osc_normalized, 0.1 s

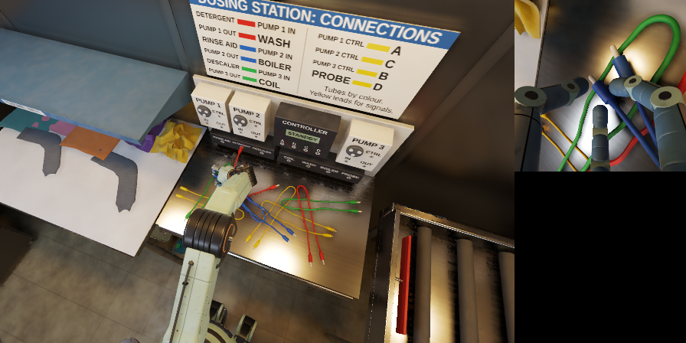R 604 242 929, 17 67 -72, -17 -70 -69, 27, tips 0 -22 147, 18 9 146, -19 11 146. Base. Camera 199 -141 1909, 44 20 -88, 38 -93 -2

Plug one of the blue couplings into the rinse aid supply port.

[-0.009, -0.002, -0.013, 0.000, 0.000, 0.000, 0.60, 0.000, 0.000, 0.000, 0.000, 0.000, 0.000, 0.000, 0.000, 0.000, 0.000, 0.000, 0.000]
